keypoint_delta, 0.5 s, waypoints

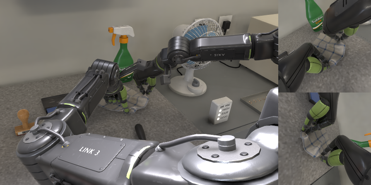R 45 493 812, 10 94 31, -96 1 27, 0, tips 13 40 125, 16 53 126, 6 45 64, -11 42 57, -22 42 52. L -22 515 737, 33 94 2, 24 -6 -97, 0, tips 15 -38 126, 17 -51 125, 7 -43 71, -10 -40 63, -21 -39 57. Camera 531, 2 52 85, 100 -4 0

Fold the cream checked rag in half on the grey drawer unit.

R500500500t503511496i501488496m500499499r500500500l500499499 L501479500500499497498500506t500486496i502510497m500500495r500500495l500500496
